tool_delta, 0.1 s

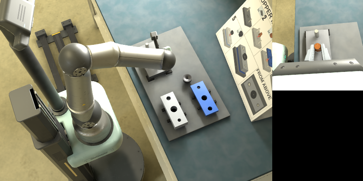R -65 1487 863, -23 79 56, 92 0 38, 20. Camera 1561, -8 90 43, 100 9 0

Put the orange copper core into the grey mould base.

R496500504500500500489
